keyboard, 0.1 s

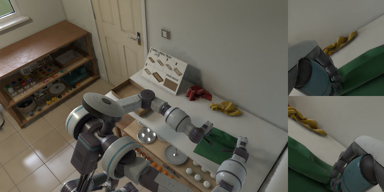R 582 1451 910, 19 94 29, 51 -34 79, 0, tips 22 52 150, 30 71 153, 6 70 152. L 385 1448 1042, 18 94 28, -51 34 -79, 0, tips 22 -52 151, 30 -69 153, 6 -68 153. Base. Camera 2293, -4 71 71, 100 6 0

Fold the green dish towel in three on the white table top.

R> d1 r3 w1 L> r3 w1
